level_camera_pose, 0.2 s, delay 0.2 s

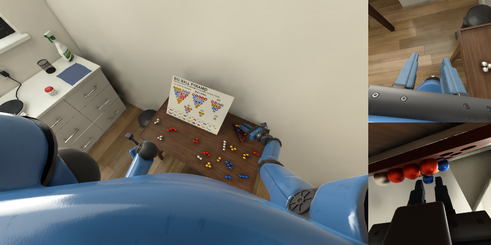R 415 849 428, -50 42 76, -85 -6 -53, 21. L -265 713 216, -54 80 27, 70 25 67, 40. Base. Head 9 62. Camera 903, 0 88 47, 100 0 0
R604712357450542576415494447021 L434678304446580527570525567040 B500500500 E500500

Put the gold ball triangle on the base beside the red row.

R605711356450542576415494447033
